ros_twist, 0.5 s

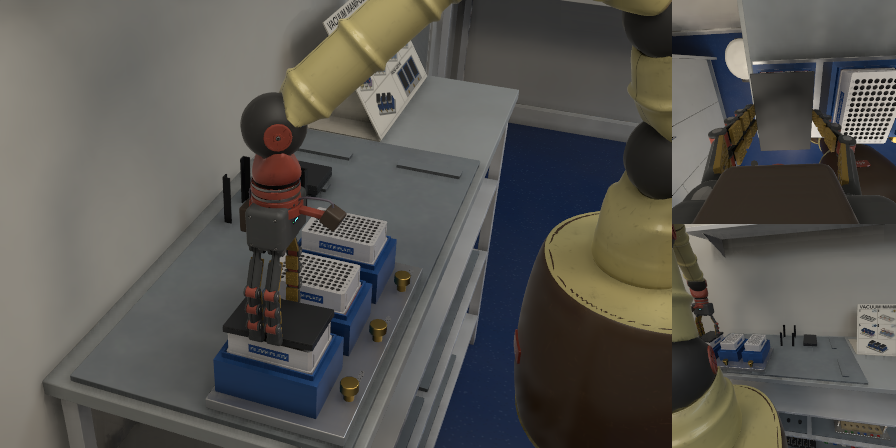R 577 208 1016, -3 6 -100, -24 -97 -5, 89. Base. Camera 443 1133 1752, 5 -84 -53, -100 -8 3

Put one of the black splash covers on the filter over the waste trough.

twist: {linear: {x: -0.002, y: 0.003, z: -0.017}, angular: {x: -0.09, y: -0.04, z: 0.00}}
gripper: {position: 0.083}
cmd_vel: {linear: {x: 0.000, y: 0.000}, angular: {z: 0.000}}
